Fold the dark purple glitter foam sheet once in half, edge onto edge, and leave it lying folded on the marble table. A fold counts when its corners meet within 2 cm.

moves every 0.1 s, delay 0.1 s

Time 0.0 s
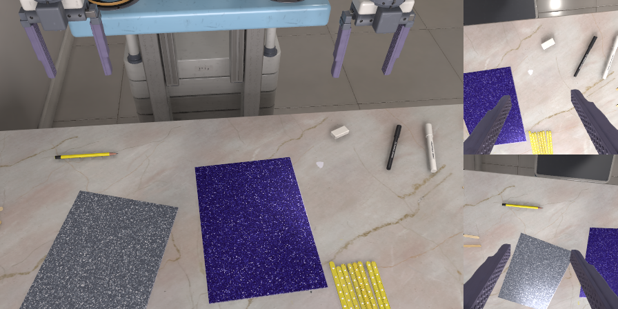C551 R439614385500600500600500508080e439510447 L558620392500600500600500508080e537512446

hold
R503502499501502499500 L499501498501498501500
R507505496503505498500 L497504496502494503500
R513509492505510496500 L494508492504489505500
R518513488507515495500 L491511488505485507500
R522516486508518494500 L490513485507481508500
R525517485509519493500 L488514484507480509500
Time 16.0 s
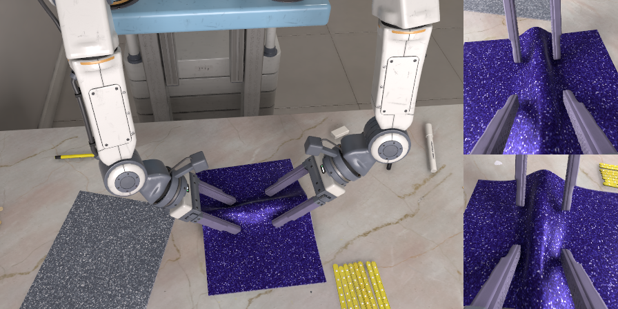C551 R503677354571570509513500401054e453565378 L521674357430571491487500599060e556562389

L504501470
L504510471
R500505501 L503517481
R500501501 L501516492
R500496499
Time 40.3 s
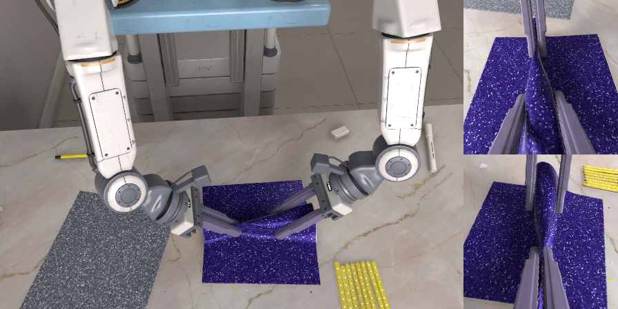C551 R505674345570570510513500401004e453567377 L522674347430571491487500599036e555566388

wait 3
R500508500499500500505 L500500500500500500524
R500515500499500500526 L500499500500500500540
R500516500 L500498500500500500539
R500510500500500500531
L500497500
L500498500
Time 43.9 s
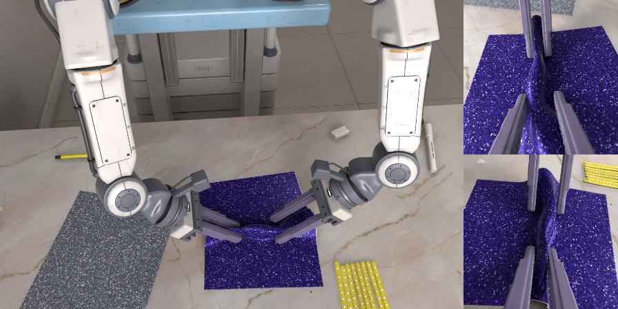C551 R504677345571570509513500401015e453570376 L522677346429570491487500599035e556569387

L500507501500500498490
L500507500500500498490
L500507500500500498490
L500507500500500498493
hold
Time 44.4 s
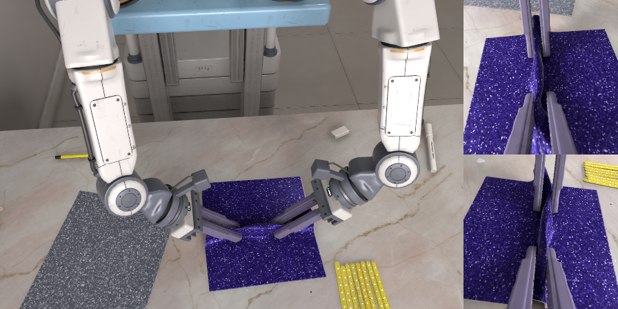C551 R504677345571570509513499401012e453570377 L522677346429570491488500599015e556569387

R500506501500500501504
R500502501500500501494 L500502500500500499494
R500494501501500501493 L500494500500500499494
R500490501500500501495 L500491500
L500490500
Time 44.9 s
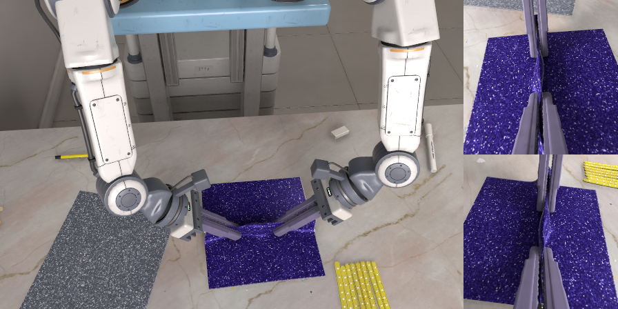C551 R504677345570570509513500401006e453569377 L522677346429570491488500599005e556568387

hold
R500498500
hold
hold
hold
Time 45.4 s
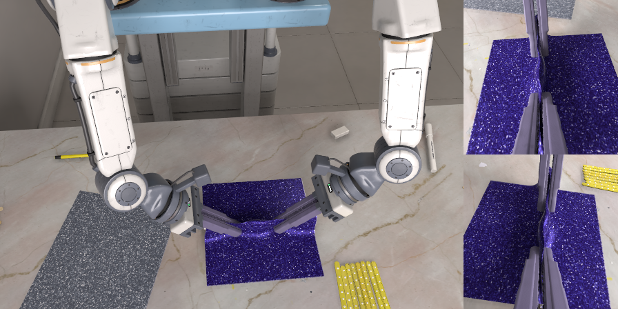C551 R504674345570571509513499401004e453567377 L522674346430571491488500599005e555566387

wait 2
R500509500500500500515 L500503500500500500505
R500516500501500500510 L500505500500500500516
R500516500 L500503500
R500510500500500500540 L500500500500500500540
R499506500500500501540 L500495500500500500540
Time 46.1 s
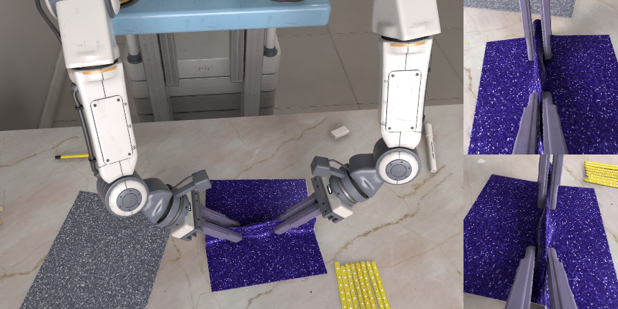C551 R505677345571570509513500401015e453569377 L522675346430571491488500599005e555567387

R499506501500500501540 L499494501500500500540
R499506502500500501518 L499496506500501500540
L499501511500502500535
L499511511
R500505502500500501509 L499518507
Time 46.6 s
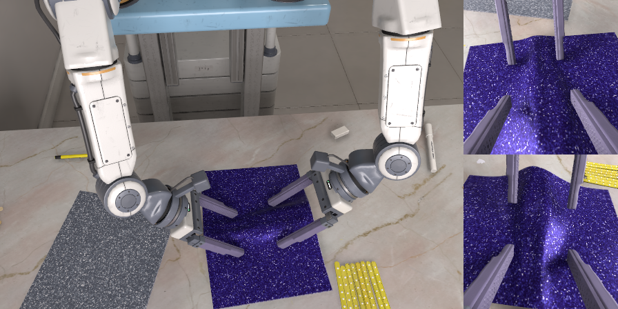C551 R504677344571570509513500401071e453570376 L522674348430571492489500599080e555565388

R500501501 L500517503500501500500
R500496502
R500495506500501501500
R500496510500502501500
R499503510
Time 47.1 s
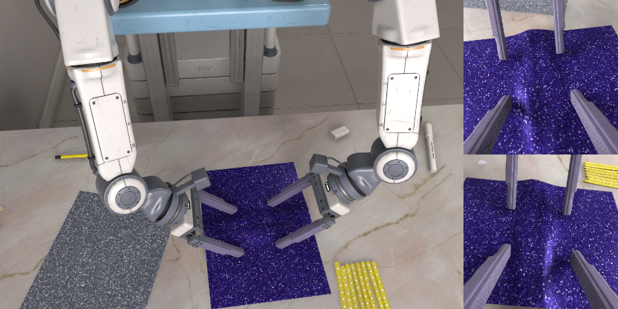C551 R504676346571570509512500401080e453569377 L522677349429570493490500599080e556568387

R499509506
R500510502500501500500
hold
hold
hold
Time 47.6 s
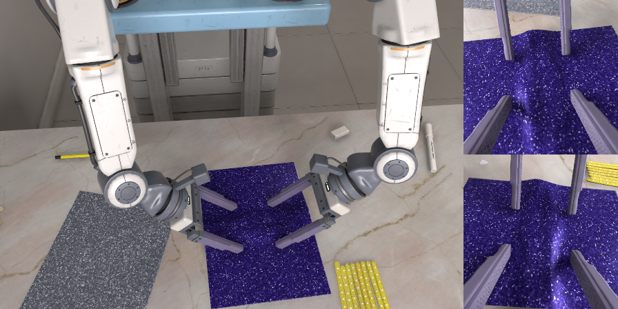C551 R504677347571570508511500401080e453568377 L522677349429570493490500599080e556568387

hold
L500501500
L500497501
L500495502
L499496503500499499500
L500502503
R500505501 L500509502
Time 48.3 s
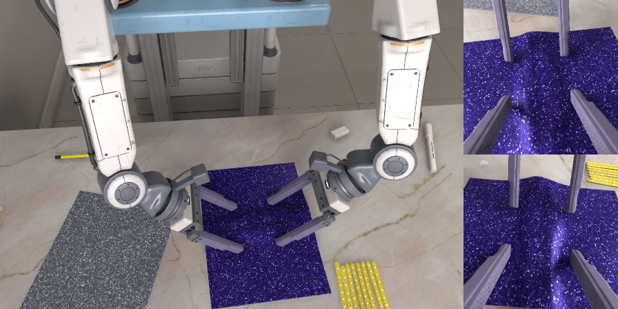C551 R504677347571570508511500401080e453568377 L522676350429570492489500599080e556566387

R500501501 L500510501
R500496501
R500495502500500501500
R500496502500499501500
R500503502
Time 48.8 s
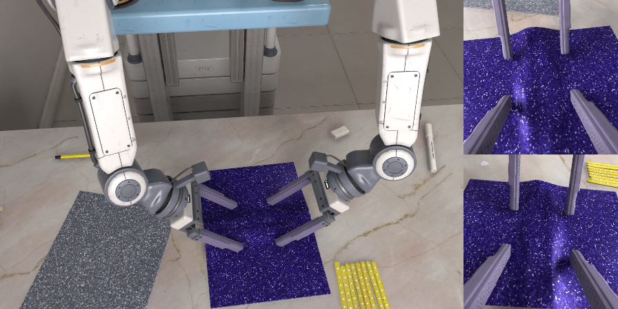C551 R504676348571570508511500401080e453567377 L522677350429570492489500599080e556567387

R500509501
R500510500
hold
hold
hold
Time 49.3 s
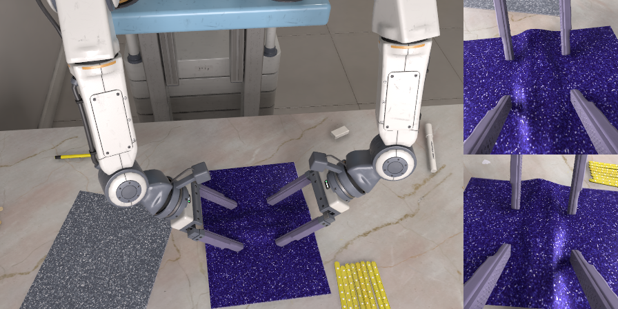C551 R504677348571570508511500401080e453567377 L522677350429570492489500599080e556567387

R499506500500500501490 L500507500500500499490
R499506500500500501490 L500507500500500499490
R500506500500500501490 L500507500500500498490
R500506501500500501490 L500507500500500498490
R500506501500500501490 L500507500500500498490
R500506501500500501490 L500507500500500499490
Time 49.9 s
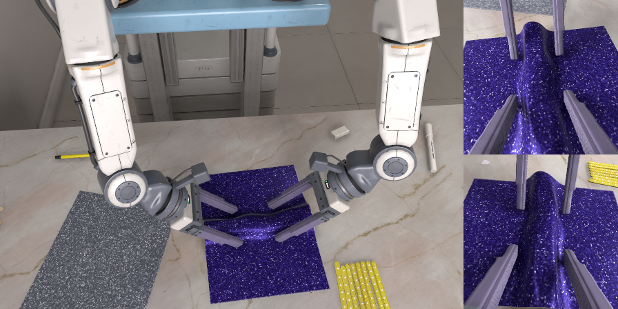C551 R504677348571570508511500401061e453568377 L522677350429570492489500599062e556567387

R500506501500500501490 L500507500500500499490
R500506501500500501490 L500507500500499499490
R500506501500500501490 L499507500500499498490
R500506501500500501490 L499507500500499498490
R500506500500500501492 L499507500500500498490
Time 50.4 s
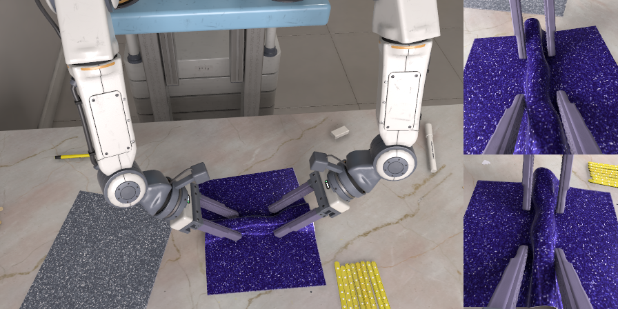C551 R504677348571570508511500401034e453568377 L522677350429570492489500599043e556567387

L500507500500500499493
hold
R500506501500500502503
R500505501 L500505500
R500497501 L500498500
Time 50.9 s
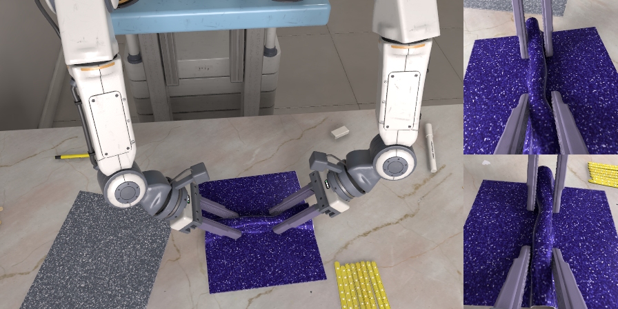C551 R504677348571570508511500401029e453568377 L522677351429570492489500599028e556567387

R500489501500500501490 L500489500501500498490
R500482501500500501490 L499483500500500498490
R500480500500500500490 L499480500500500499491
R500483500500500500490 L500483500500500500491
R500487500500500500494 L500486500500500500495
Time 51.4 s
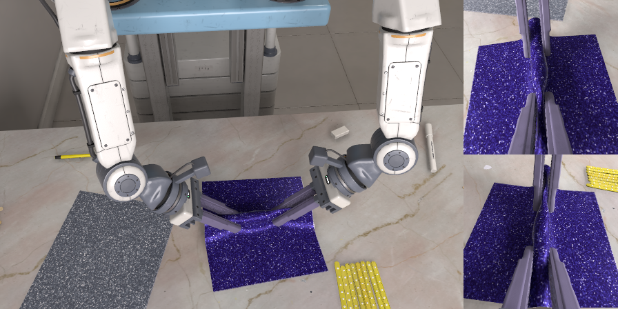C551 R504673348570571508511500401011e453563379 L521673350430571492488500599010e555563389

R500491500500500500494
R500495500500500500495
hold
hold
L500500500500500500490
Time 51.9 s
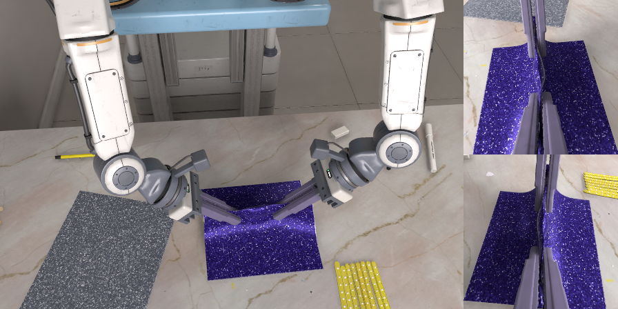C551 R504669348570571508511500401004e453561380 L521669350430571492488500599004e555560390

R500500500500500500490
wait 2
R500484496495500499500 L501484496495500499500
R500467492490500499500 L501467492490500499500
R501452487485500498500 L502452487485500498500
R502448484481500498500 L502448484481500498500
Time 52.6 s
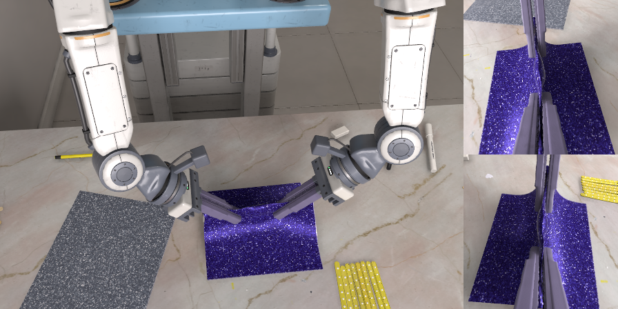C551 R504665347571570505511496401004e452557381 L522666350430571489489504599004e555557391

R502451482479500498500 L503451481479500497500
R502456480478500497500 L503455480478500497500
R502464480478500497500 L503464479478500497500
R502473480478500497500 L503473480478500497500
R502484483478500497500 L502484484478500497500
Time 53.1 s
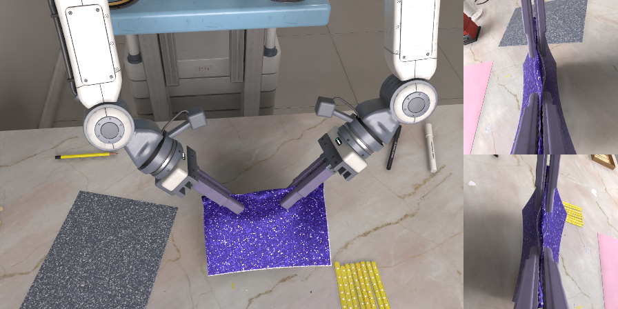C551 R505647340573567486511469406004e451543390 L522647342432567470489531594004e553543399

R502495488478500497500 L501495488477500497500
R501509494478500497500 L500509494477500498500
R500521501478500498500 L500521501478500498500
R498533513482500499500 L499533512482500498500
R496540523487500499500 L498540524487499498500
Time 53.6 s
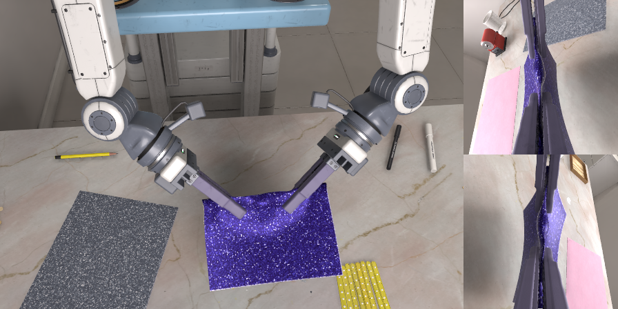C551 R506645336575557468509443419004e451543389 L523646338434557452491558581004e554543399

R495545533492500500500 L497545534
R494546539 L496546540
R494546542 L495545542499500499500
R494543542 L495543542
R495537537 L495537537
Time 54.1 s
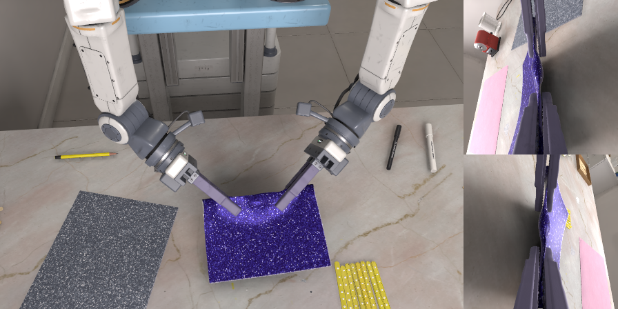C551 R504662348576553462509433426004e454556382 L522662350435552445491567574004e560556393

R496529530 L496529530
R497518519 L498518519
R498509510 L499509510
hold
hold
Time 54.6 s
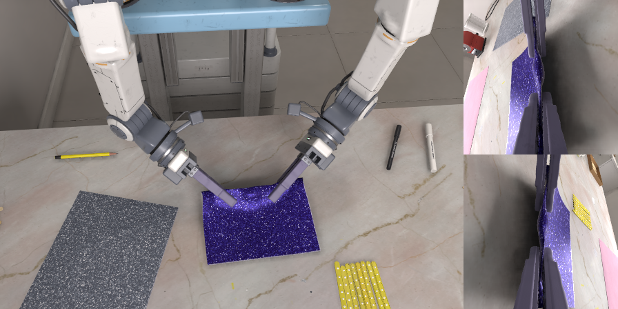C551 R503673359576553461509433426004e456566378 L520673361435553445491567574004e564567391

hold
L500500500
R500498501501500500536 L500497500501500500536
R500493501504500500500 L500493501504500500500
R500489503507500501540 L500489503507500501540
R500487505510500501540 L499487504510500501540
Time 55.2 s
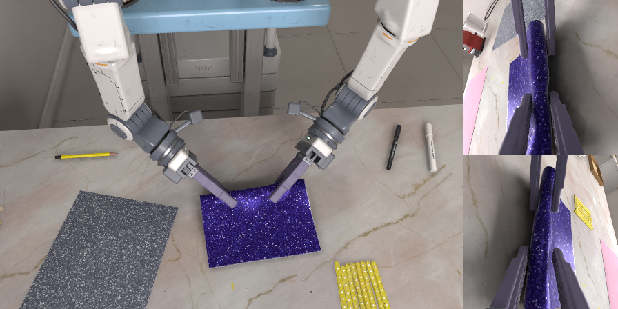C551 R503672359576553462509434425039e456565378 L520673362435553446491566575038e564566391

R493486508512500502500 L505485508511500501533
R482485514514500502500 L514484517513501501500
R470474511513500502500 L526475519513500502500
R462467513514500502500 L534467523514500502500
R460460512515500502500 L536460522516500502500
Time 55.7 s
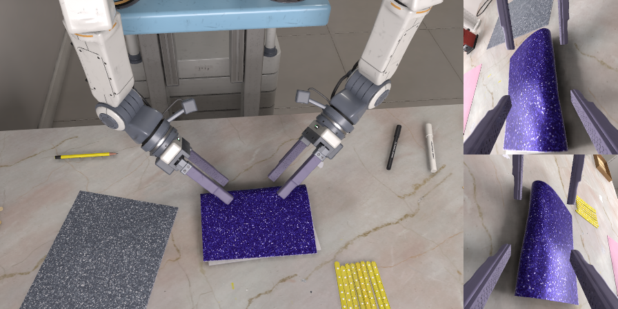C551 R499666362575560471510447416079e451555382 L524666365434560454490554584080e565555396

R462455510517500502500 L535455519517500502500
R467453506518500502500 L530453514518500502500
R473454502517500502500 L525454509518500502500
R481463500514500502500 L518463505515500501500
R489477499509500502500 L511477503
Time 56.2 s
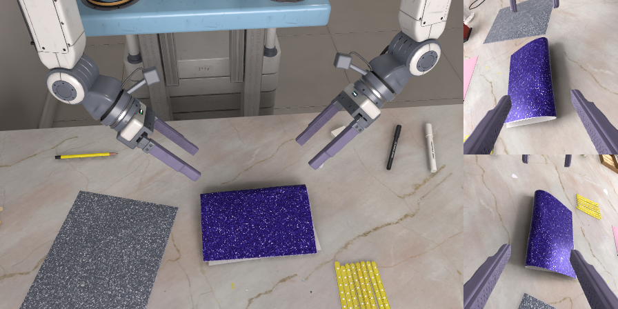C551 R485649366573566484510466406079e438536395 L536649372432566468489534594080e566537411

L504489501
hold
hold
R500499500
L500500500
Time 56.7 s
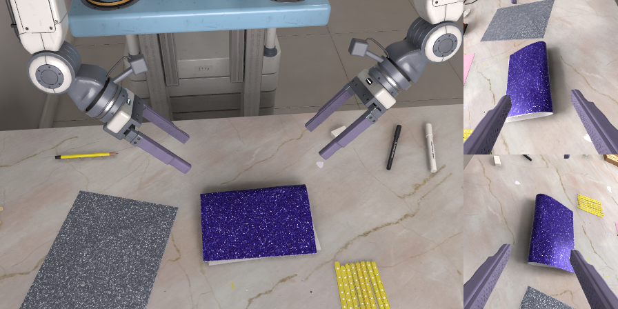C551 R482643366572568490511474404079e437531399 L539643373432569474489526596080e564533415

hold
hold
hold
hold
hold
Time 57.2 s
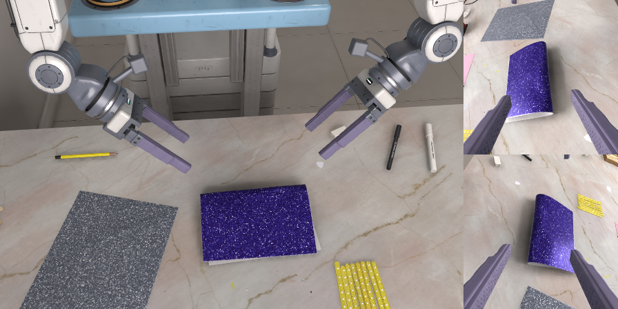C551 R482643366572568490511474404079e437531399 L539643373432569474489526596080e564533415

hold
hold
hold
hold
hold
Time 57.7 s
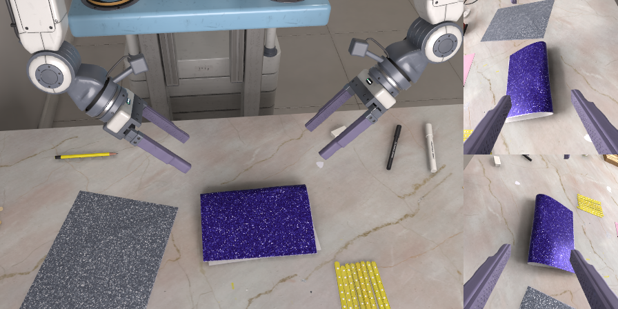C551 R482643366572568490511474404079e437531399 L539643373432569474489526596080e564533415

done
